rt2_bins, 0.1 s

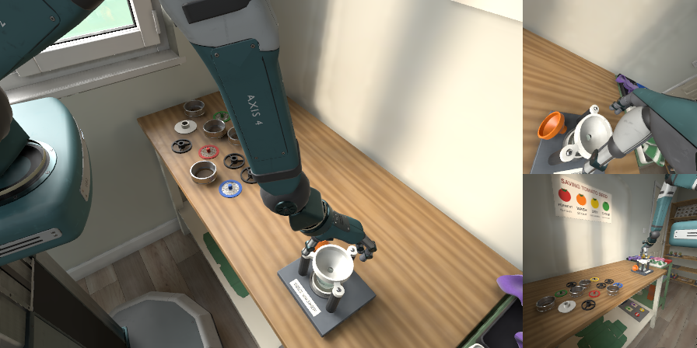R 532 -216 161, 0 0 -100, 90 -44 0, 96, tips 15 -10 124, 21 103 125, 4 104 125. Camera 259 -436 718, 30 62 -72, 90 -43 0

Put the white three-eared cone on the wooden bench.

0 129 128 124 128 128 128 0 128 128 128 128 128 128 128 128 128
